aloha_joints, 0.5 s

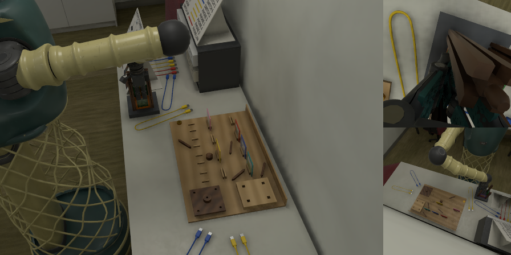R joints 98 10 53 119 -102 -53 -64, 490 105 927, 0 4 -100, 10 99 4, 2. Torso joints 836. Base. Camera 367 -1327 2068, 17 70 -70, 96 -29 -5
[1.717, 0.175, 0.930, 2.074, -1.773, -0.932, -1.123, 0.02, 0.836, 0.000, 0.000, 0.000]

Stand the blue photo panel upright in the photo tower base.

[1.721, 0.180, 0.934, 2.079, -1.773, -0.928, -1.122, 0.16, 0.836, 0.000, 0.000, 0.000]
